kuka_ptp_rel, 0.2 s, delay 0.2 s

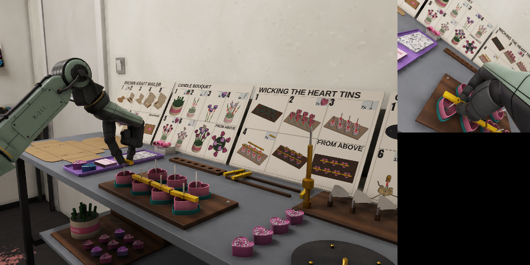R joints -9 -12 141 -8 -89 9, 457 46 93, 6 -1 -100, 100 -6 6, 0, tips 19 42 148, 22 68 151, 8 54 76, -13 52 68. Torso joints 670. Base. Camera -26 -736 329, 68 71 -19, 72 -70 0

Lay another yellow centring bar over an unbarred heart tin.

PTP_REL {A1 0.10, A2 -0.44, A3 -0.45, A4 0.06, A5 0.89, A6 0.05}
